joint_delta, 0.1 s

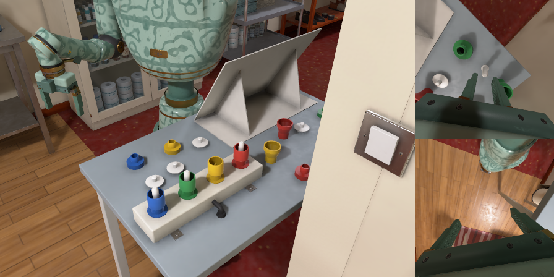R joints 2 -2 3 118 68 -159 66, 332 -249 84, 0 0 -100, 0 100 0, 110. L joints 83 130 -134 106 93 -45 -13, 3 587 77, 0 0 -100, 3 100 0, 32. Torso joints 440. Base. Camera 1072 511 675, -75 -28 -60, -35 94 -1

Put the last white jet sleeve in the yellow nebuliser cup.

R501494505503504488503500 L533480452473478525504500 T498 B500500500
